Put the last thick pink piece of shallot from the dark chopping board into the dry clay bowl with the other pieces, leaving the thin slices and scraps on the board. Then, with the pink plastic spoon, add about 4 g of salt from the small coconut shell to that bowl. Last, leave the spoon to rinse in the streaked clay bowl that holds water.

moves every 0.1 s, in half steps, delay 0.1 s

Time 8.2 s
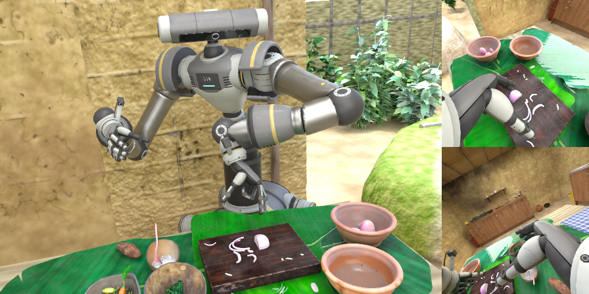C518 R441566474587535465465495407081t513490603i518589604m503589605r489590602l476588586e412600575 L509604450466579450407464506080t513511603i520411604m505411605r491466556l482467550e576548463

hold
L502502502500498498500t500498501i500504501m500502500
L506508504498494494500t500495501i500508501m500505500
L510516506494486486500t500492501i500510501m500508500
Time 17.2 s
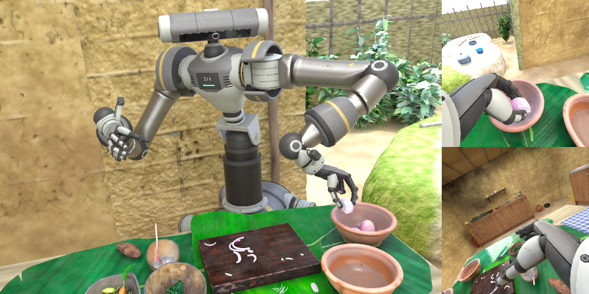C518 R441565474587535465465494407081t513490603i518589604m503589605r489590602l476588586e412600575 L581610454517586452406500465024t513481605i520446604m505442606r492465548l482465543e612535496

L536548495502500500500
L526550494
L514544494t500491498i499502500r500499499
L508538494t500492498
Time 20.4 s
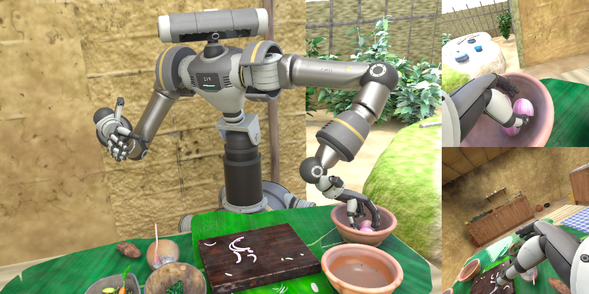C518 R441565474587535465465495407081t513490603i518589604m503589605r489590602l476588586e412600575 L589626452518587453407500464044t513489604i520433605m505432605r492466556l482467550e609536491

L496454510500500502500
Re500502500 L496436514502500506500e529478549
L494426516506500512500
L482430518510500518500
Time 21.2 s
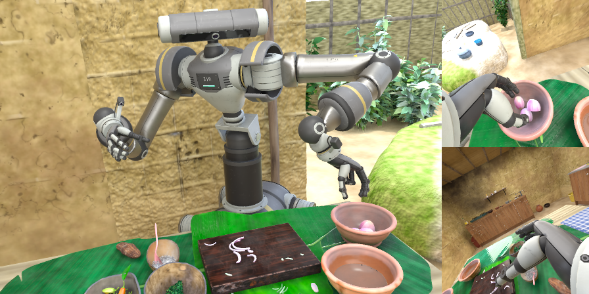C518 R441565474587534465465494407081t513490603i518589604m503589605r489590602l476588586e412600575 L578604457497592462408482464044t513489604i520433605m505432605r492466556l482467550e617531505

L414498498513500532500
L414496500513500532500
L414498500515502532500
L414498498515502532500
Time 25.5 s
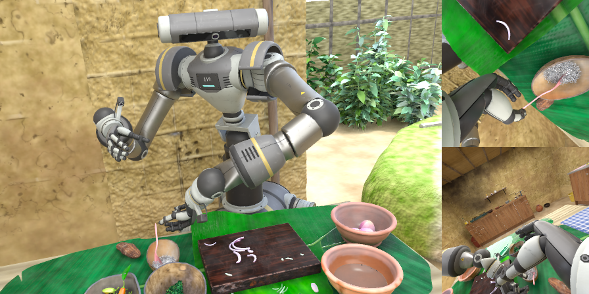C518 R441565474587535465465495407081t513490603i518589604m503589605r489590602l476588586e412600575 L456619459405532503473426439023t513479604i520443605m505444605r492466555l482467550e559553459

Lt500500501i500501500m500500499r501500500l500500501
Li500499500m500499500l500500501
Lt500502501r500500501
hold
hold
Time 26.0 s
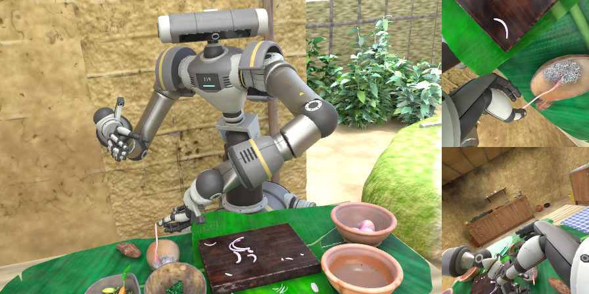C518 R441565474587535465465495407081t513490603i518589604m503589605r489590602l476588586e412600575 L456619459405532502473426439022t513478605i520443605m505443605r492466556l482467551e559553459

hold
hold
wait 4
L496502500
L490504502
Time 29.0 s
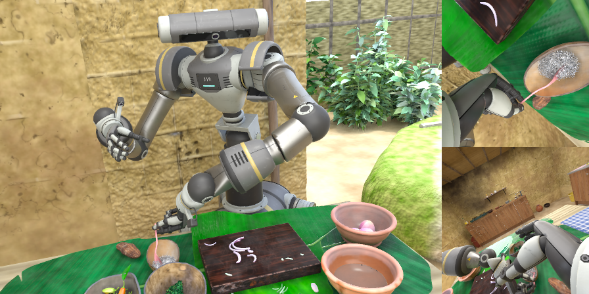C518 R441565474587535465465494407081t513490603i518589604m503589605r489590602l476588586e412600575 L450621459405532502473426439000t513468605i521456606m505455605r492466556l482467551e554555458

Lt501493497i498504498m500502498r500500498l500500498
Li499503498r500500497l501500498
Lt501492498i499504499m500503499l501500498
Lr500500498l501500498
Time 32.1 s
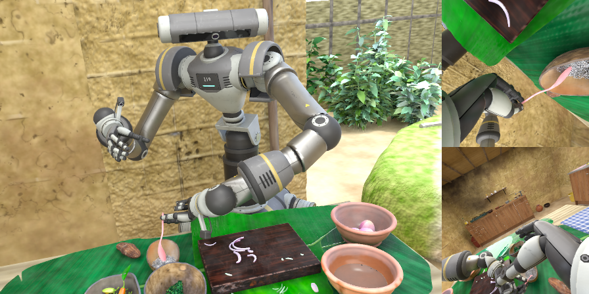C518 R441565474587535465465495407081t513490603i518589604m503589605r489590602l476588586e412600575 L456616461401513511483441421000t513467604i520457606m506456605r491465548l482465544e562563463

L502514500482500498500
L502512498480500498500
L502514498480500500500
L504514496480498502500
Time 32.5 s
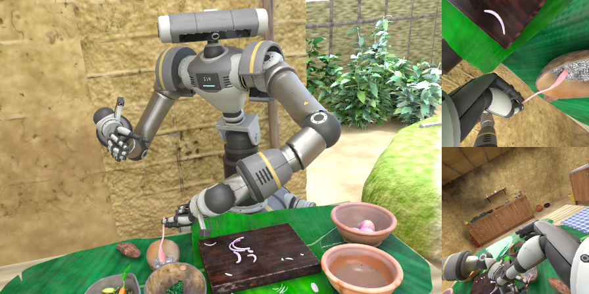C518 R441565474587535465465494407081t513490603i518589604m503589605r489590602l476588586e412600575 L456619461402516510482431430000t513467604i520457606m505456605r491465548l482465544e562561462

L504512496482498502500
L502510496482496504500
L502508496482494508500
L504508498482494508500
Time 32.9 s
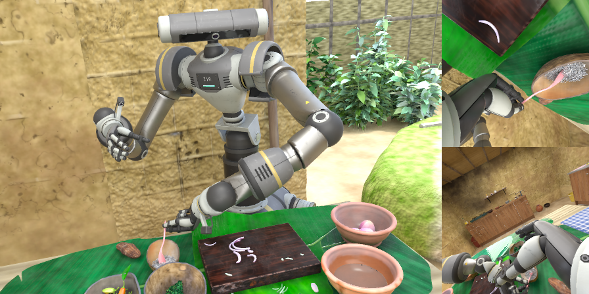C518 R441565474587535465465495407081t513490603i518589604m503589605r489590602l476588586e412600575 L457621460401514505485421440000t513467604i521457606m505456605r491465548l482465544e564561463

L502508498482494508500
L500508500484494510500
L502508502486494512500
L502506500484494512500
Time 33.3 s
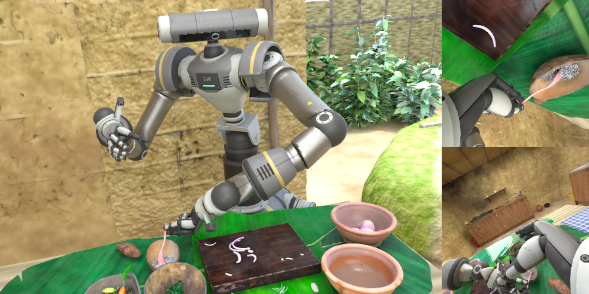C518 R441565474587535465465495407081t513490603i518589604m503589605r489590602l476588586e412600575 L457623459400508499494413451000t514467604i521457606m505457605r491465548l482465544e567563465

L502506500482494510500
L502506500482498506500
L502504500480500502500
L504502502474504500500
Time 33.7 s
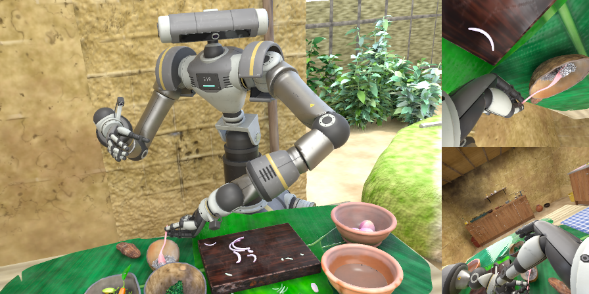C518 R441565474587535465465494407081t513490603i518589604m503589605r489590602l476588586e412600575 L458624459400501496500407463000t514467604i521457606m505457605r491465548l482465544e568562465

L508502506470508499500
L508500504470508499500
L504498510476510500500e496484492
L506496506476510500500e528530521
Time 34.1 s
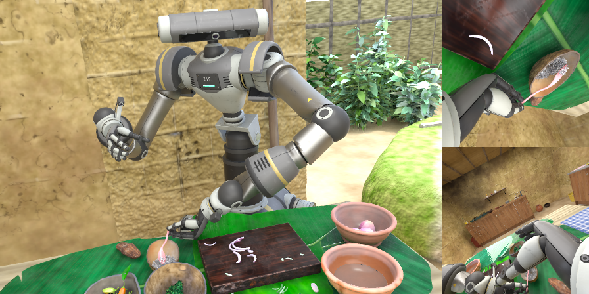C518 R441565474587535465465494407081t513490603i518589604m503589605r489590602l476588586e412600575 L459624460400501501498401484000t514467604i521457606m505457605r491465548l482465544e567556462

L516496500474512500500e538532527
L518488498474514502500
L510488502482512502500
L506496500490506500500t500493498m500502499
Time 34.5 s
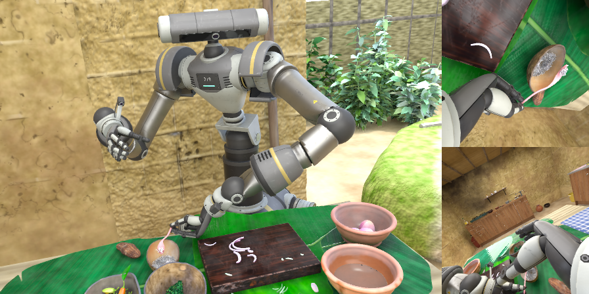C518 R441565474587535465465494407081t513490603i518589604m503589605r489590602l476588586e412600575 L462622462401502511498400502000t514467604i521457606m505457605r491465548l482465544e573559466

hold
hold
hold
hold
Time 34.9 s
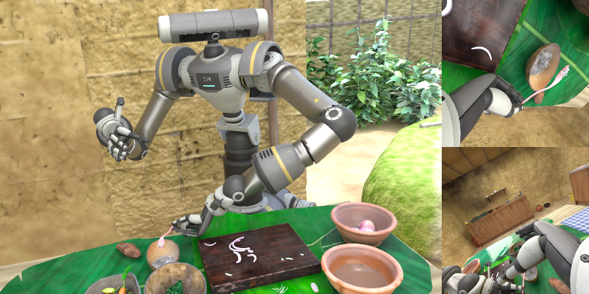C518 R441565474587535465465495407081t513490603i518589604m503589605r489590602l476588586e412600575 L462622461401503512498400505000t513467604i521457606m505456605r491465548l482465544e573559466

hold
hold
hold
hold
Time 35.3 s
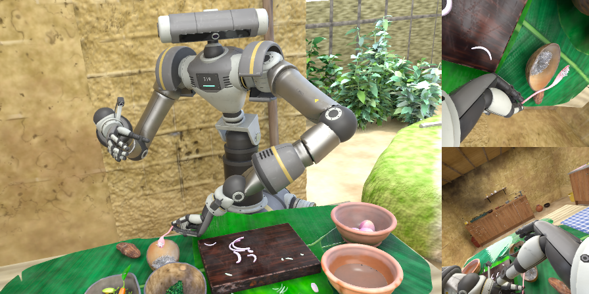C518 R441565474587535465465494407081t513490603i518589604m503589605r489590602l476588586e412600575 L462622461401503512498400505000t513467604i521457606m505456605r491465548l482465544e573559466

Le504508504
Le510522514
L500500502e514532520
Le514536524
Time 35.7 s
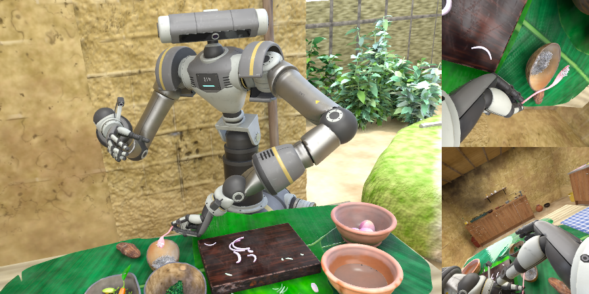C518 R441565474587535465465494407081t513490603i518589604m503589605r489590602l476588586e412600575 L462622461401503512498400505000t513467604i521457606m505456605r491465548l482465544e575563468

L500500500e514538526
Le512538526
Le509538528
Le507538530
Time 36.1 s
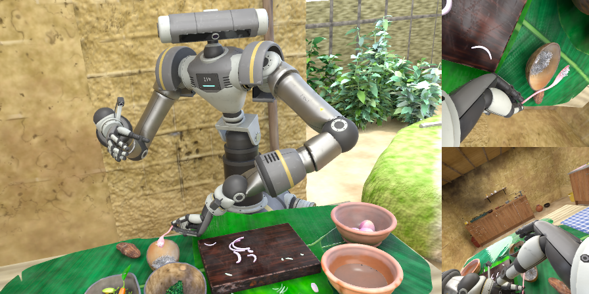C518 R441565474587535465465495407081t513490603i518589604m503589605r489590602l476588586e412600575 L462622462401503512498400505000t513467604i521457606m505456605r491465548l482465544e577572474

Le505540532
Le503542534
Le501542536
Le497544538
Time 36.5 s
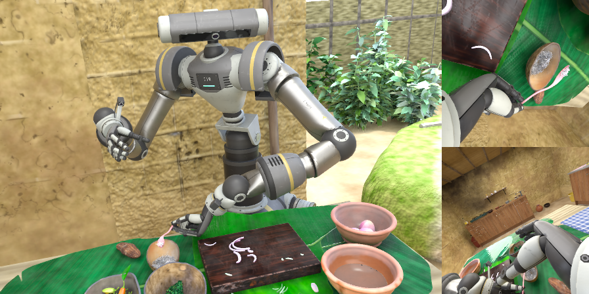C518 R441565474587535465465495407081t513490603i518589604m503589605r489590602l476588586e412600575 L462622462401503512498400505000t513467604i521457606m505456605r491465548l482465544e578581482

Le495546542
Le491548544
Le487548546
Le481548550
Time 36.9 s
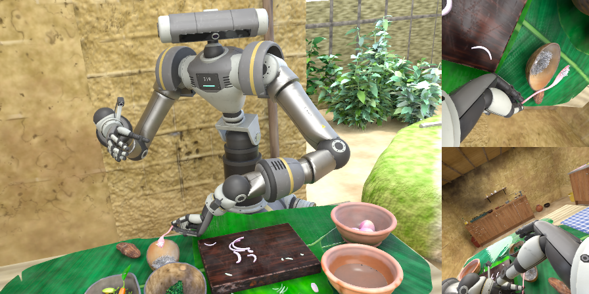C518 R441566474587535465465495407081t513490603i518589604m503589605r489590602l476588586e412600575 L462622462401503512498400505000t513467604i521457606m505456605r491465548l482465544e576591491

Le477548552
Le471548553
Le465546555
Le461542555
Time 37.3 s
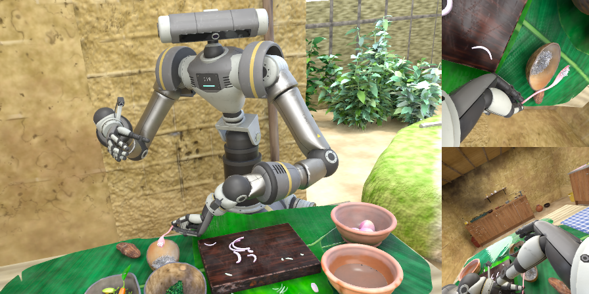C518 R441566474587535465465495407081t513490603i518589604m503589605r489590602l476588586e412600575 L462622462401503512498400505000t513467604i521457606m505456605r491465548l482465544e570601503

L502500500e471528539
L504500502e492512518
L518494504500496500500
L536486509500494500500
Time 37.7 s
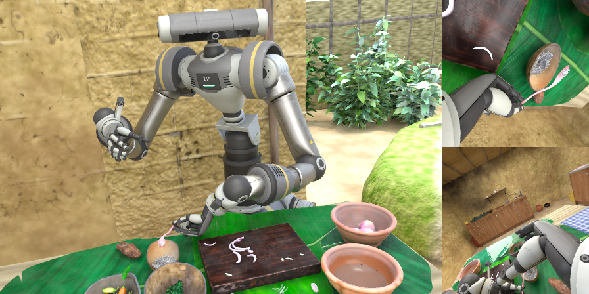C518 R441566474587534465465495407081t513490603i518589604m503589605r489590602l476588586e412600575 L463622462401503512498400505000t513467604i521457606m505456605r491465548l482465544e568605509

L552480515500492500500
L564478517500490500500
L570478519500490500500
L570478519500490502500
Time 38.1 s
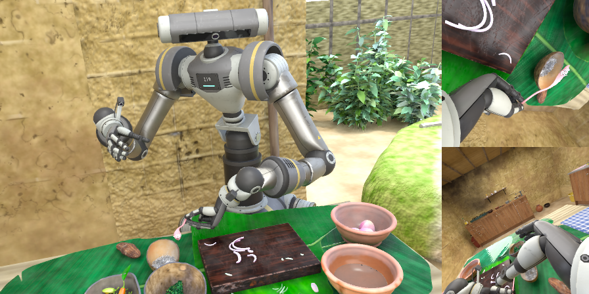C518 R441565474587535465465494407081t513490603i518589604m503589605r489590602l476588586e412600575 L475617465400503505497400505000t513467604i521457606m505456605r491465548l482465544e581601515

L574482517500488502500e563472551
L582490517500486500500e563468559
L588494516500486500500e563462565
L590498514500486500500t501493498i498505498
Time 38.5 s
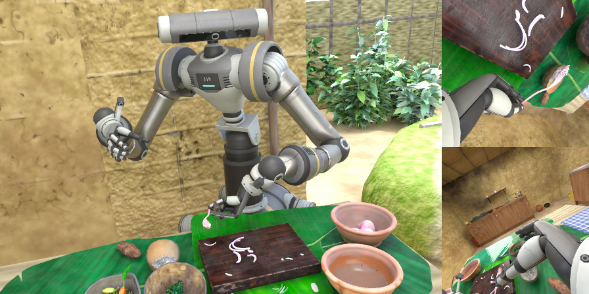C518 R441566474587534465465495407081t513490603i518589604m503589605r489590602l476588586e412600575 L493614469400503495497400504000t513467604i521457606m505456605r491465548l482465544e595593528

L592500514500486500500
L592500514500486500500
L590500514500484502500
L592502514500484502500
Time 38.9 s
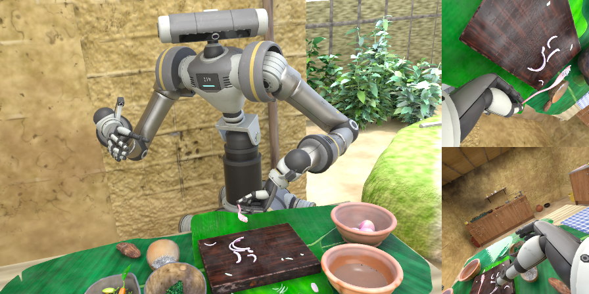C518 R441565474587534465465494407081t513490603i518589604m503589605r489590602l476588586e412600575 L513614471401503484497400504000t513467604i520457605m505456605r491465548l482465544e605583544

L592502512500486500500
L592500512500486500500
L592500514500484500500
L592500514500484500500
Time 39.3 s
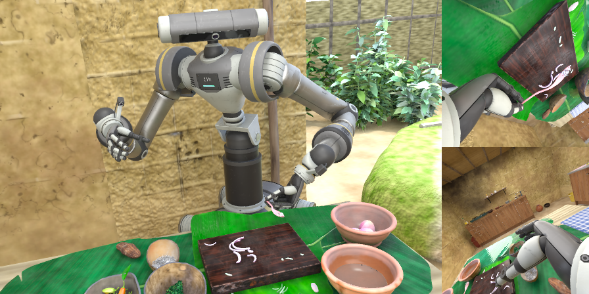C518 R441565474587534465465495407081t513490603i518589604m503589605r489590602l476588586e412600575 L534614474404502473496400503000t513467604i520457605m505456605r491465548l482465544e608574560

L592500514500484500500
L590502514500486500500
L590502514500486500500
L592500512500484500500
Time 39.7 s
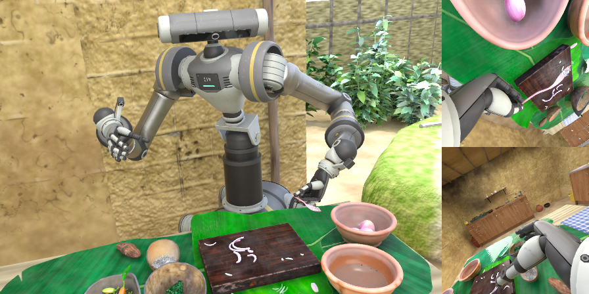C518 R441565474587534465465494407081t513490603i518589604m503589605r489590602l476588586e412600575 L554614477408503462496400503000t513467604i520457605m505456605r491465548l482465544e606568572

L586498512502486502500
L578496513506488502500
L562492513516492504500e502488508
L544488513526496506500e510486494
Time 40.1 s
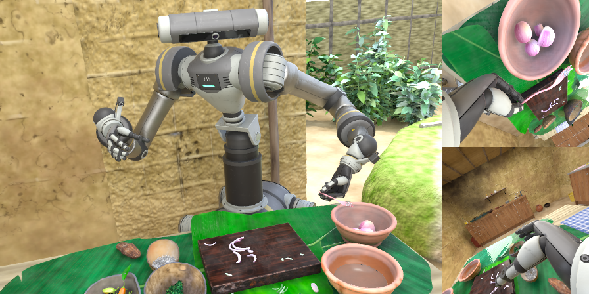C518 R441565474587535465465494407081t513490603i518589604m503589605r489590602l476588586e412600575 L573613480412503453497400499000t513467604i520457605m505456605r491465548l482465544e605565576

L530486509530500509500
L522484502534502511500i499503499
L516482496534504511500
L510482490534504511500
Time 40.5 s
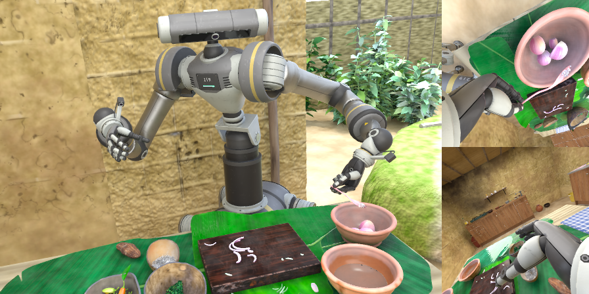C518 R441565474587535465465494407081t513490603i518589604m503589605r489590602l476588586e412600575 L579610481411508454504403475000t513467604i520457606m505456605r491465548l482465544e611559570

L508484486534504511500
L508484484534504511500
L508484484534506511500e521488446
L506484486534506511500e513504450
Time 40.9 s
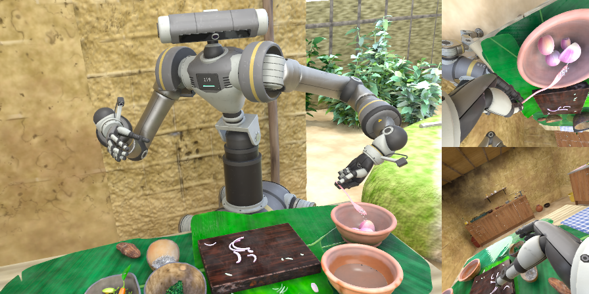C518 R441565474587535465465494407081t513490603i518589604m503589605r489590602l476588586e412600575 L581606478409512460510413451000t513467604i520456606m505456605r491465548l482465544e617555558

L506484486534506511500e511502450
L508484486534506509500e513490444
L508484484534504509500e511488446
L508484486534504511500e509488446
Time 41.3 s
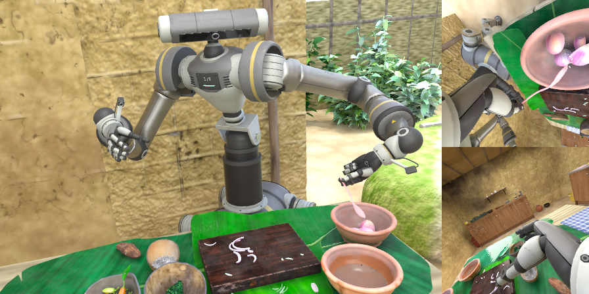C518 R441566474587535465465495407081t513490603i518589604m503589605r489590602l476588586e412600575 L583603475407515467514430430000t513467604i520457606m505456605r491465548l482465544e619554547

L506486488530504511500
L504488488526504508500
L504492492516502504500
L502498496508502502500
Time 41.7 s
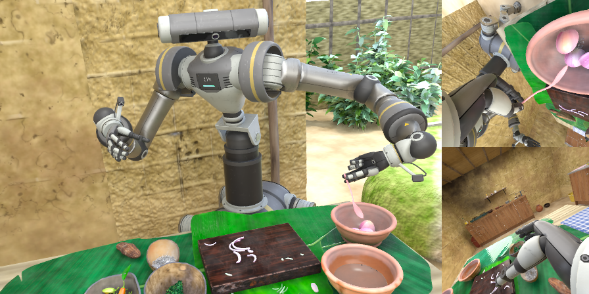C518 R441565474587535465465494407081t513490603i518589604m503589605r489590602l476588586e412600575 L584600473405514473516448416000t513467604i520457606m505456605r491465548l482465544e621552538

hold
L500500500
hold
hold
L496492500
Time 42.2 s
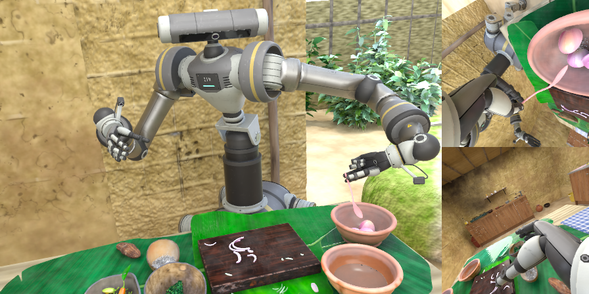C518 R441565474587535465465494407081t513490603i518589604m503589605r489590602l476588586e412600575 L584600473405514474516450415000t513467604i520457606m505456605r491465548l482465544e621552537

L488482498
L476466498
L460456495
L436468493500504500500
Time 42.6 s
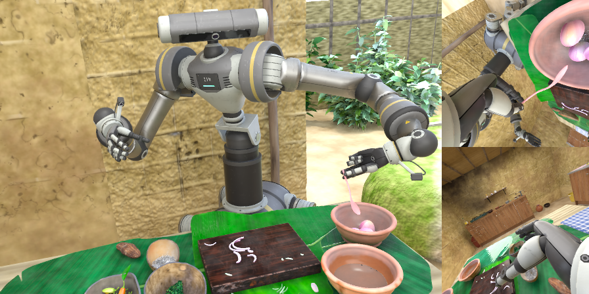C518 R441565474587535465465494407081t513490603i518589604m503589605r489590602l476588586e412600575 L580594472405514474516450415000t513467604i520457606m505456605r491465548l482465544e621550538

L414486490498508500500
L400498488496510502500e499502466
L396502486496510502500
L396504488498510500500
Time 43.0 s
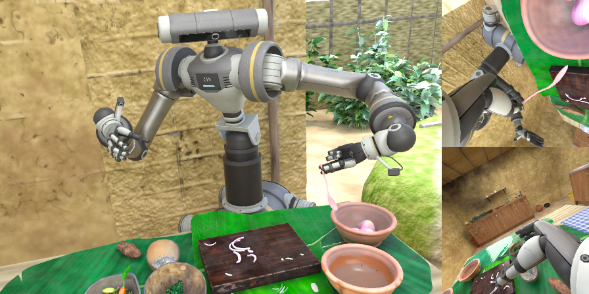C518 R441566474587535465465495407081t513490603i518589604m503589605r489590602l476588586e412600575 L561591470403514479511448415000t513467604i520457606m505456605r491465548l482465544e621551532

L396506488498510500500
L394506488496510500500
L394504488496510500500t500493497e486482416
L394504488498512500500
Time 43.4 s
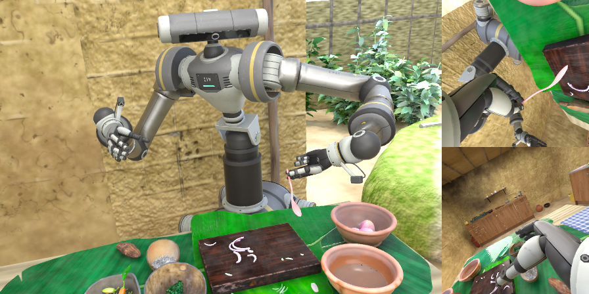C518 R441565474587535465465494407081t513490603i518589604m503589605r489590602l476588586e412600575 L537592467402513487504446416000t513467604i520457606m505456605r491465548l482465544e618549516

L394504488498512500500
L394504488496510500500
L396504488496510500500
L396504486496510500500e408404366
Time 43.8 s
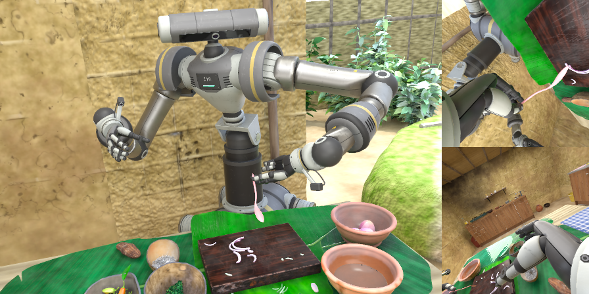C518 R441565474587535465465495407081t513490603i518589604m503589605r489590602l476588586e412600575 L514593465401513496497445417000t512467604i520457606m505456605r491465548l482465544e608537489

L396506484496510500500e392420380
L394508486498510500500
L394504488496510500500
L394504488496510500500
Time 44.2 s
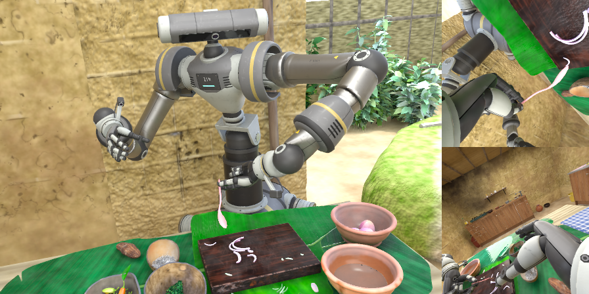C518 R441565474587535465465494407081t513490603i518589604m503589605r489590602l476588586e412600575 L491594463401513503490443419000t512467604i520457606m505456605r491465548l482465544e584525467

L392504486498510500500
L396508488498508500500
L406512492496508500500
L428528497
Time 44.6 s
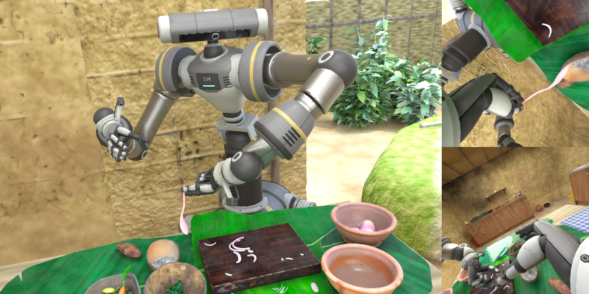C518 R441566474587535465465495407081t513490603i518589604m503589605r489590602l476588586e412600575 L467596460402514510483441421000t512467604i520457606m505456605r491465548l482465544e561525457

L450544499500502502500
L464554501
L470552503
L478538504
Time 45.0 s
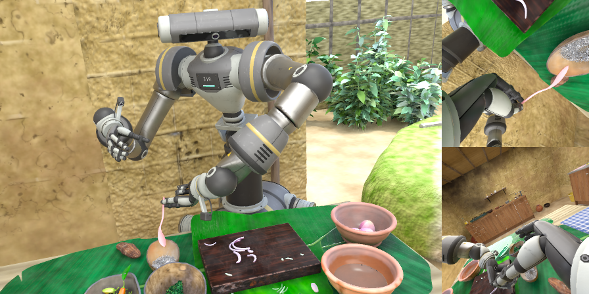C518 R441565474587535465465495407081t513490603i518589604m503589605r489590602l476588586e412600575 L456606460402513513482441421000t512467604i520457606m505456605r491465548l482465544e550534454

L486522502e476506498
L494510500
hold
hold
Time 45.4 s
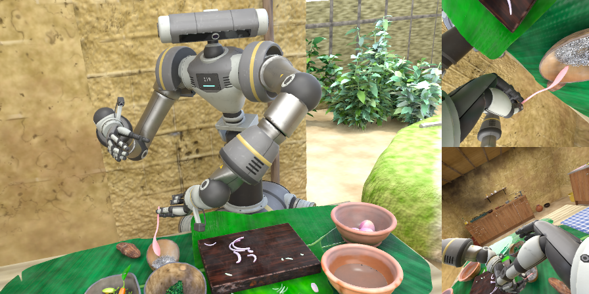C518 R441565474587535465465494407081t513490603i518589604m503589605r489590602l476588586e412600575 L454610460402513512482441421000t512467604i520457606m505456605r491465548l482465544e547535454

hold
L500502500
L500504500498500498500
L500510500
L500514502500498498500e490498500
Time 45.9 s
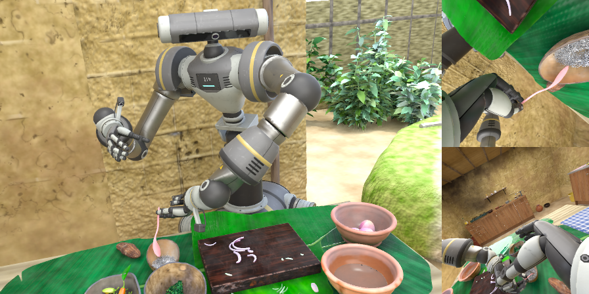C518 R441565474587535465465494407081t513490603i518589604m503589605r489590602l476588586e412600575 L454611460402514512482440422000t512467604i520457606m505456605r491465548l482465544e546535454

L500516502500498498500e488498500
L500514502498498498500e490498500
L502516502496498498500
L502516500492500498500
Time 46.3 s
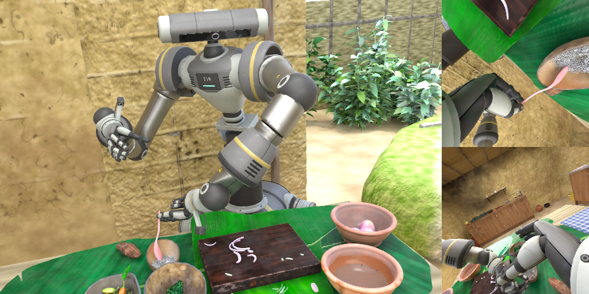C518 R441565474587535465465494407081t513490603i518589604m503589605r489590602l476588586e412600575 L454614461402515510482440422000t512467604i520457606m505456605r491465548l482465544e544535454

L504516500488504498500
L504514498486504498500
L504512496482504500500
L504514496480504500500t501494498i499504498
